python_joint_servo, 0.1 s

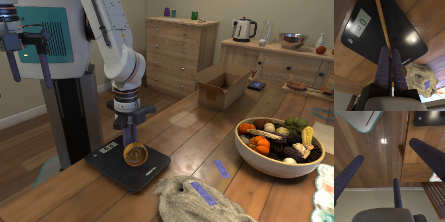R joints 125 22 76 114 92 94 -123, 434 29 241, 0 0 -100, 0 100 0, 116. L joints 145 -11 -14 124 46 -32 -20, 482 297 59, 1 1 -100, -21 98 0, 12. Torso joints 655. Camera 1023 308 463, -87 16 -47, 16 99 4
right.servo_j([2.175, 0.387, 1.332, 1.987, 1.599, 1.638, -2.154])
right.gripper.move(0.116)
left.servo_j([2.538, -0.193, -0.245, 2.171, 0.811, -0.560, -0.353])
left.gripper.move(0.012)
torso.move(0.655)

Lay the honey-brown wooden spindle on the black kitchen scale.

right.servo_j([2.176, 0.388, 1.333, 1.990, 1.599, 1.637, -2.152])
left.servo_j([2.506, -0.170, -0.232, 2.170, 0.810, -0.506, -0.381])
left.gripper.move(0.000)
